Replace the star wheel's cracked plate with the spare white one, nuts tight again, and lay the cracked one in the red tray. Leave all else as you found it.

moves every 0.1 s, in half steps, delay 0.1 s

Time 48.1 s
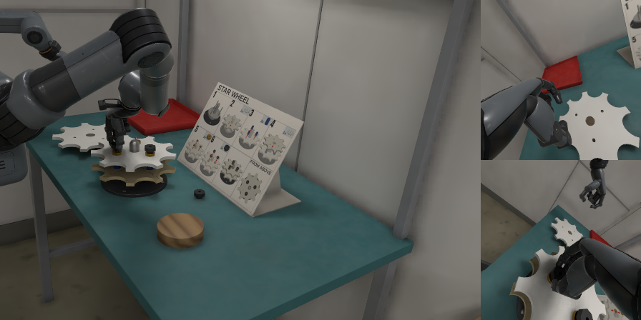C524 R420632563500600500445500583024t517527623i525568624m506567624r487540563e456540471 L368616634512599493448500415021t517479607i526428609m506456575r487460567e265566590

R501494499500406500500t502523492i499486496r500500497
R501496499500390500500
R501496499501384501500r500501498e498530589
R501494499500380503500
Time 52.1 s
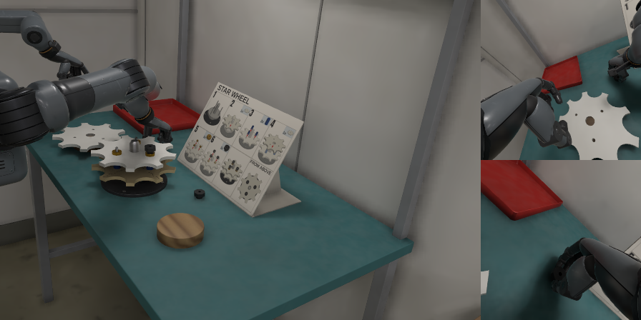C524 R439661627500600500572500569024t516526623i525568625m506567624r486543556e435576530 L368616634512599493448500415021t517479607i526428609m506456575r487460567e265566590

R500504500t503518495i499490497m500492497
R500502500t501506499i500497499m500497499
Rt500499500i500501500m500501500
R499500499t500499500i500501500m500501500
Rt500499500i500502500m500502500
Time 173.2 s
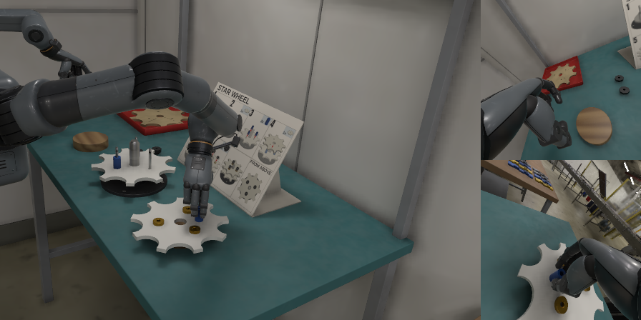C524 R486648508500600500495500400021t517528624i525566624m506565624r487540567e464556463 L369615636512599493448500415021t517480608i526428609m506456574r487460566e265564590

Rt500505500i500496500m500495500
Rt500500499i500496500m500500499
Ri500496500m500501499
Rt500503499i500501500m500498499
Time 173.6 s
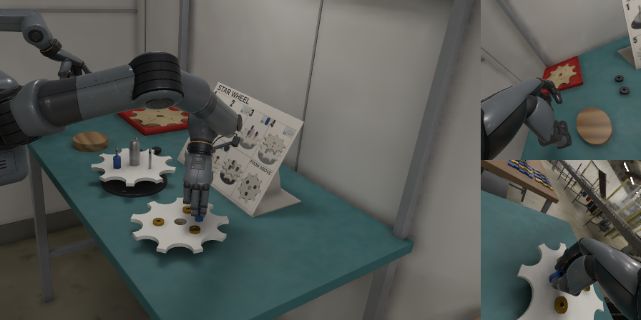C524 R486648508500600500495500400016t517530624i525561625m506563625r487540567e464556463 L369615636512599493448500415021t517480608i526428609m506456574r487460566e265564590

Rt500509498i500500499m500495499r500500499
Rt501511498i500498499r500500497
Rt501510498i500496499m500494498
Rt501510498i500495499r500500497
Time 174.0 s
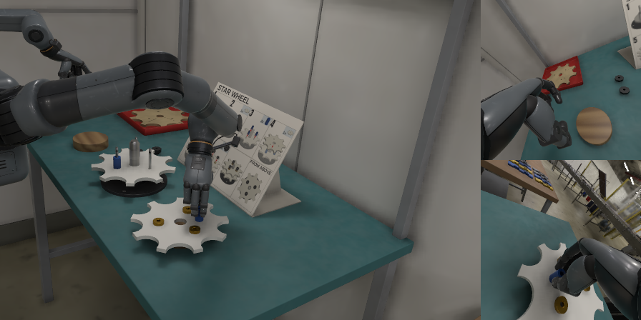C524 R486648508500600500494500400014t517532623i525562624m506563625r487540565e464556463 L369615636512599493448500415021t517480608i526428609m506456574r487460566e265564590

Rm500493498r500500497
Rr500500497
Rr500500497
hold
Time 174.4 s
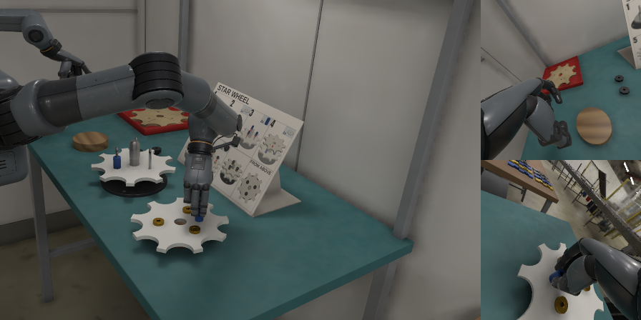C524 R486648508500600500494500400013t517532624i525561624m506562625r487540561e464556463 L369615636512599493448500415021t517480608i526428609m506456574r487460566e265564590

Rt501511497m500493497r500501497
hold
R500498500r500501498
R500488500t500512497r500501499
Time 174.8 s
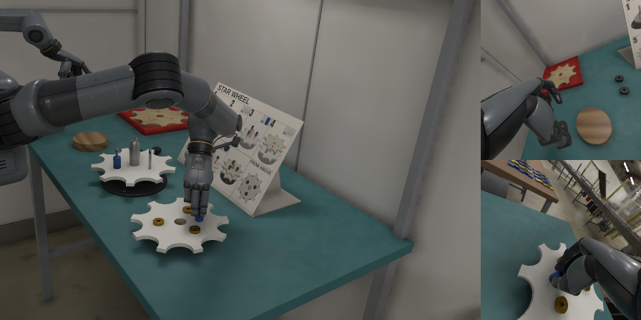C524 R486648508500600500495500400013t517532624i525561624m506562625r487541558e464556463 L369615636512599493448500415021t517480608i526428609m506456574r487460566e265564590

R499472501r500501499
R490456515r500501499
R474446537500498500500e491474517
R456444561499496499500t501513496
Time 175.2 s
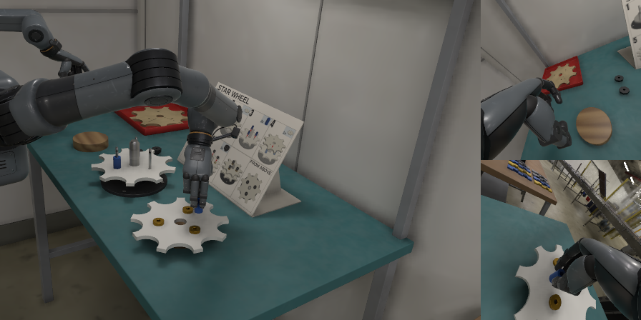C524 R485641510500600500495500400013t517532624i525561624m506562625r486542557e463554462 L369615635512599493448500415021t517480608i526428609m506456574r487460566e265564590

R441450583499496499500
R431458596500496500500i500495498m500492496
R429462601t501513496m500491496
R431464599500496500500e482488585
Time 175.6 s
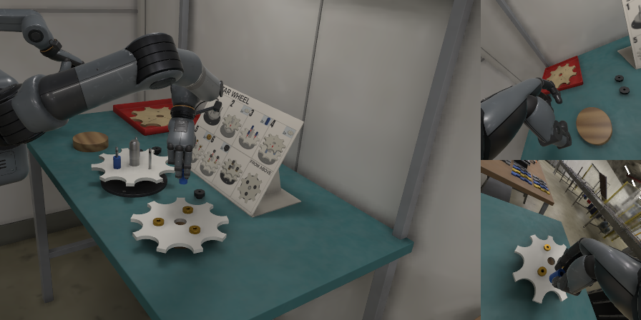C524 R471630528501600500498500400013t517532624i525561624m506562625r486543556e461550474 L369615636512599493448500415021t517480608i526428609m506456574r487460566e265564590

R430464597501494501500e475488586
R427464597501496501500e471494585
R429466599500496500500e466498585
R434476593500496500500e464506583
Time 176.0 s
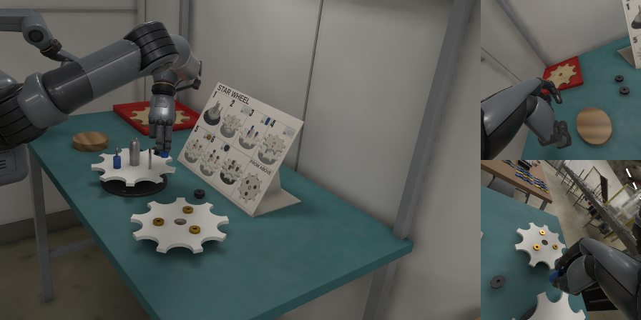C524 R456623550501600499501499400013t517532624i525560624m506562625r486543556e456548492 L369615636512599493448500415021t517480608i526428609m506456574r487460566e265564590

R441492583501496501500e466512573
R459510558
R479524530
R494524508
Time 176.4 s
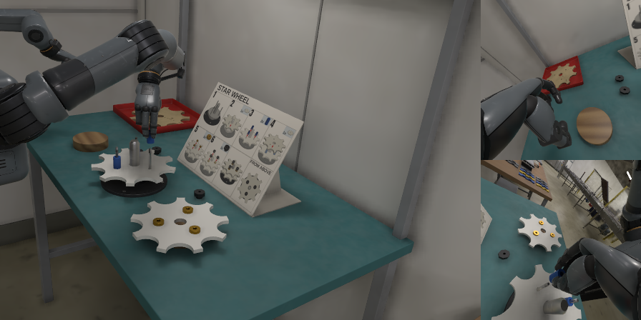C524 R444622565500600499503499400013t517532624i525560624m506562625r486543556e449550509 L368615636512599493448500415021t517480608i526428609m506456574r487460566e265564590

hold
hold
hold
hold
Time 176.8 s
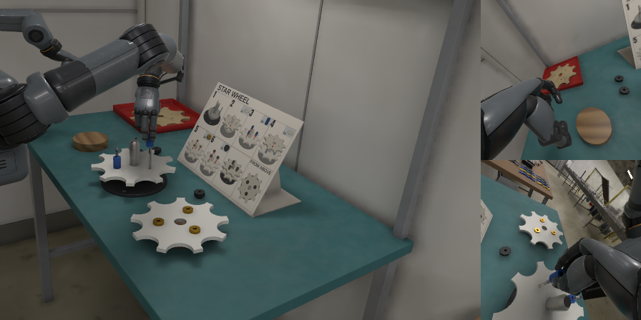C524 R444624566500600500503500400013t517532624i525560624m506562625r486543556e449552510 L369615636512599493448500415021t517480608i526428609m506456574r487460566e265564590

R500500500
hold
hold
R500508500
R500516500
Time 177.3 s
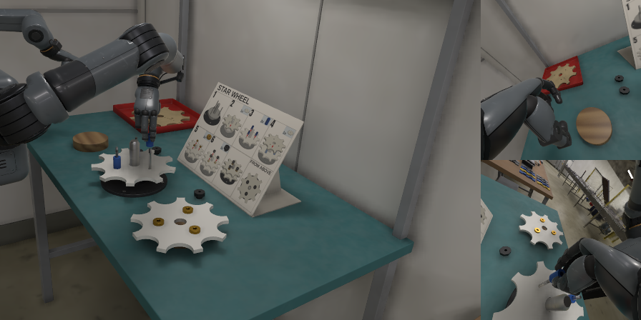C524 R444624566500600500503500400013t517532624i525560624m506562625r486543556e449552510 L369615636512599493448500415021t517480608i526428609m506456574r487460566e265564590

R500520500
R500520500
R500532500
R499544499
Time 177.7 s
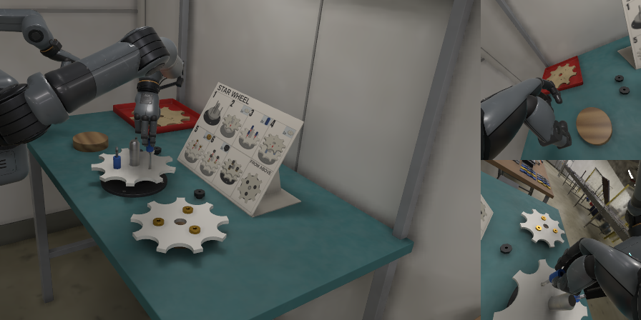C524 R444629566500600500503500400013t517532624i525560624m506562625r486543556e449554511 L369615636512599493448500415021t517480608i526428609m506456574r487460566e265564590

R500554497
R500558497
R499548499
R499534499
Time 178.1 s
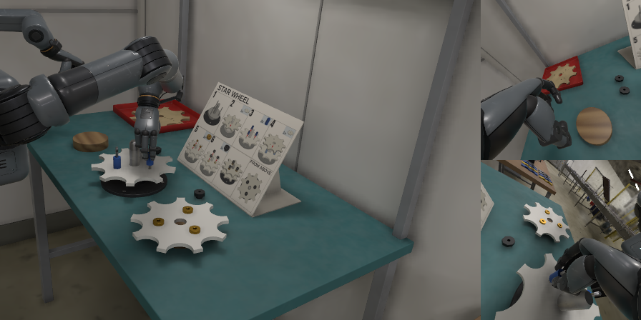C524 R445639566500600500503500400013t517532624i525560624m506562625r486543556e450559513 L369615636512599493448500415021t517480608i526428609m506456574r487460566e265564590

R499516499
hold
hold
R499504499500498500500
hold
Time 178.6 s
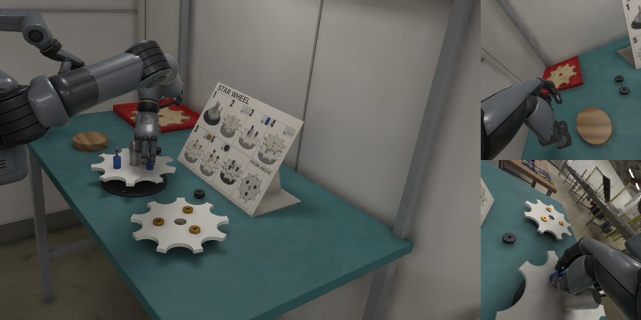C524 R444643566500600500503500400013t517532624i525560624m506561624r486543556e450561514 L369615636512599493448500415021t517480608i526428609m506456574r487460566e265564590

Rt501510497i500497499m500493497
R499502499t500503499i500499500m500498499
Rt500499500i500501500m500501500
R500500500t500499500m500502500
R500498500t500499500i500502500m500502500
Rt500498500i500503500m500502500
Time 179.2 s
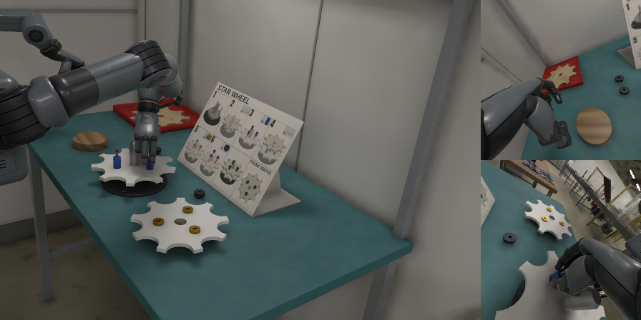C524 R444643566500600500504500400016t518530624i525562624m506563624r486543556e450561514 L369615636512599493448500415021t517480608i526428609m506456574r487460566e265564590

R500494500t500494500i501506500m500505500r500499502
R500480500t499493499i501507500m500506500r500499505
R500462500t499496499r500498506
R499440499r500498506e494466489
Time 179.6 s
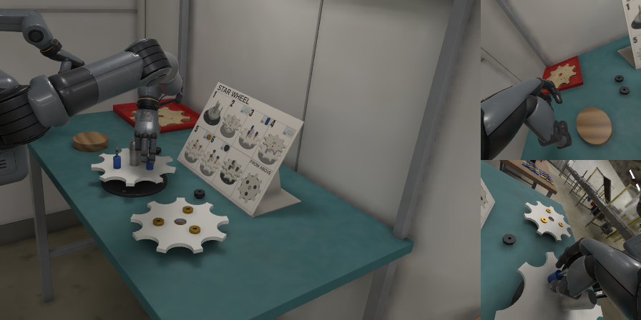C524 R444640566500600500504500400028t517524623i525568624m506569624r487541560e450560514 L369615636512599493448500415021t517480608i526428609m506456574r487460566e265564590

R499424499r500499505e492458486
R500434500r500500504
R500456500
R500478500
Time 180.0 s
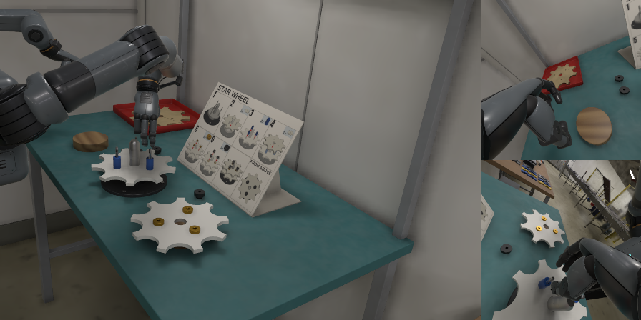C524 R444627566500600500504500400030t517524623i526570624m506570624r487540566e449553511 L368615636512599493448500415021t517480608i526428609m506456574r487460566e265564590

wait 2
R500500500
Rt500500501i500501501
Rt500496501i500505502m500496498
Rt500485502i502517503m500484487
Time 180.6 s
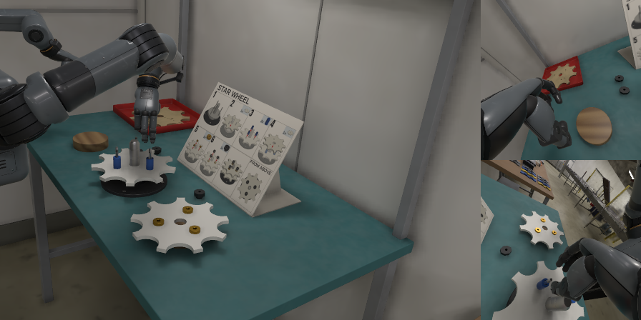C524 R444625566500600500504500400030t517523623i526570624m506570624r487540566e449552510 L369615636512599493448500415021t517480608i526428609m506456574r487460566e265564590

Rt500473501i502527501m500477471
Rt500470498i502527498m500481462
Rt501478496i502518496m500490468
hold
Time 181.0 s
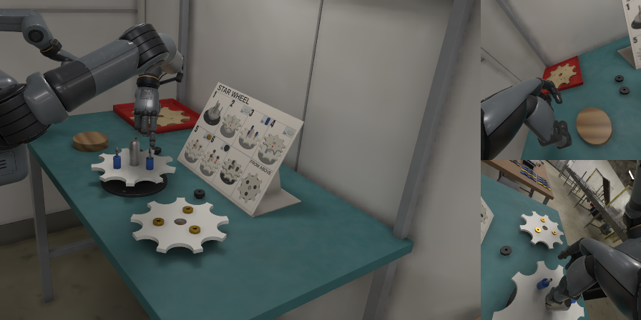C524 R444625566500600500504500400057t516498625i528597626m506546595r487540566e449552510 L369615636512599493448500415021t517480608i526428609m506456574r487460566e265564590

Rm500498493
Rm500500496
hold
hold
hold
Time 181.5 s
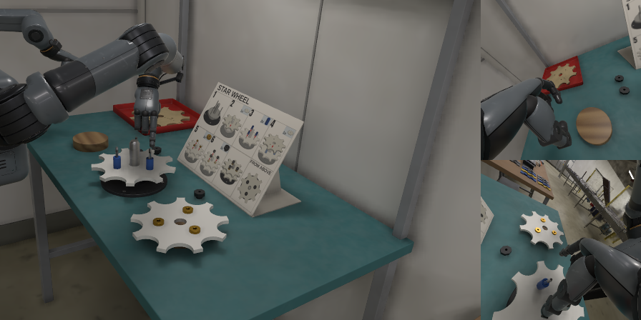C524 R444625566500600500504500400070t517487622i529603624m506544575r487540566e449552510 L369615636512599493448500415021t517480608i526428609m506456574r487460566e265564590

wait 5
R506502489500494500500t500511502i500496501 L513502482
R511504475500486497500t499516501i499491501 L529506461
R520506458500478497500t500517496i499490500 L549510435
R527510442500470497500t500514491i499494499 L564512411499500499500
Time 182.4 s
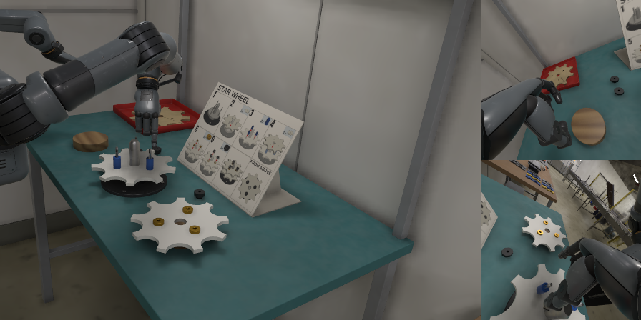C524 R446625562502600500511500401053t517499623i528594627m506544575r487540566e450551508 L373616630512599493448500415021t517480608i526428609m506456574r487460566e267563591

R534512427500460497500t501513486i500497498 L574516399
R539514420501454496500t500511488i500494492 L577516396500498500500
R542514414501452496500t500510493i500491487e518472412 L578516394500498500500
R542514414501452496500t499503498i499489485e513474408 L577516396499498499500e623468559
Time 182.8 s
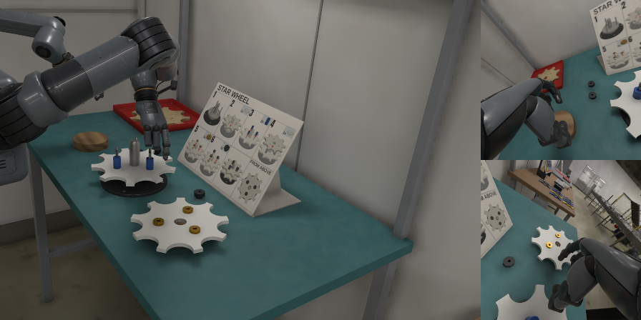C524 R453628549504600501537500407035t518515610i527588624m506544575r487540567e455546494 L387619611512599493448500414021t517480608i526428609m506456574r487460566e280559603

R540514413501452496500t500503499i500490490 L576516394e640464548
R540514413501452496500i500501501 L577516393499498499500e657468534
R540514413503454497500t500506499i500499501m500500498r500500499 L578518394
R540516413501454499500t500499500i500498498m500500499r500500501 L578516394
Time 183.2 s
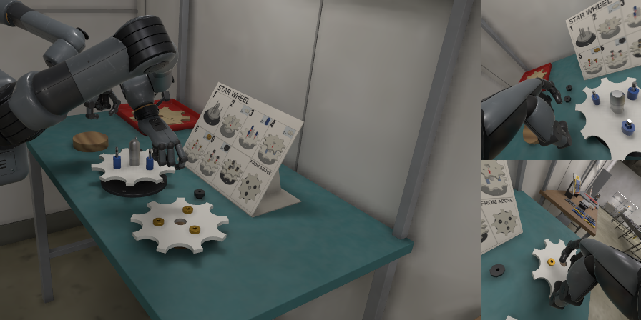C524 R462631530506600505568500427024t517520607i527576610m506544575r487540567e457542472 L404623589513599492450500414021t517480608i526428609m506456574r487460566e310552614

R540516413503452497500t500501500i499493495m500500499r500500499e487544344 L577516393499498499500
R540514415503452497500t500502499i499492496m500500497r500500497e469568329 L576516394
R537514418503456497500t500499500i500499500m500500501r500500501e445584330 L571516399
R533514422504458499500r500500501 L569516404
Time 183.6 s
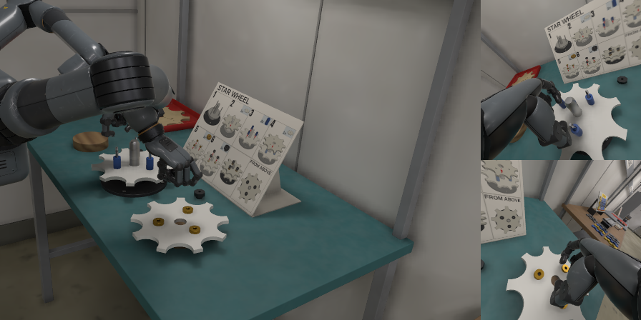C524 R471635512504599510590500456019t517522607i526571608m506544573r487540565e454551438 L422626566514599492451500413021t517480608i526428609m506456574r487460566e345551610

R534516424506458500500t500498501r500500502e384600354 L569516404499500499500
R536516420506454500500e357582380 L573516400
R539518414504454499500e355540416 L574522399500498497500
R542522414504454499500e380498453 L573532400
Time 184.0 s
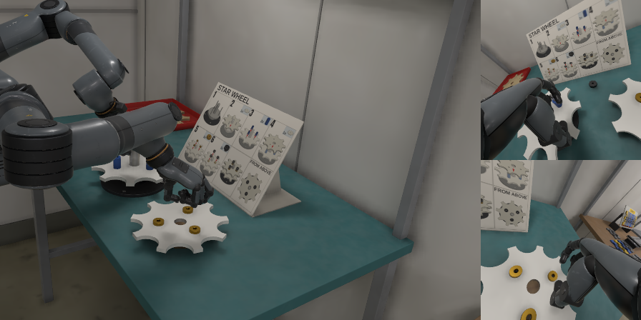C524 R479639493500599515600501492021t517521607i526572609m506544575r487540567e430571406 L440630542514599492452499413021t517480608i526428609m506456574r487460566e370554595

R536530425504460499500e421470480 L563556416497500497500
R529536444506470500500e466458500 L547580439
R519536468503484500500e496464507 L527580468
R509530489500494500500e511480509 L510562490
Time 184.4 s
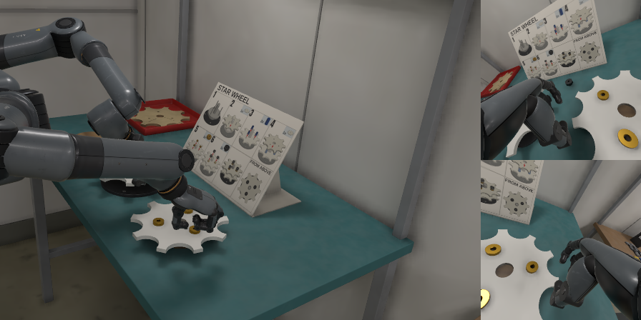C524 R486645479497599517598500518021t517521608i526572609m506544575r487540567e413567400 L451642526514599491452499412021t517480608i526428609m506456574r487460566e386563577

R501518499500498500500e510490504 L501536501
hold
R499500499
hold
